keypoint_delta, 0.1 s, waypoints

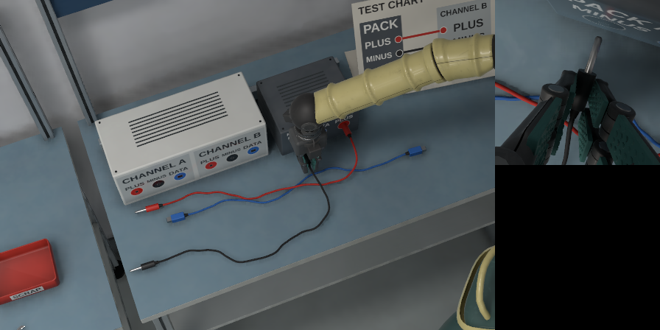R 25 1789 1088, -2 100 5, 94 0 35, 14. Camera 1850, -6 85 52, 100 7 0

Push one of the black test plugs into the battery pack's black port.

R498499504515501506489500496
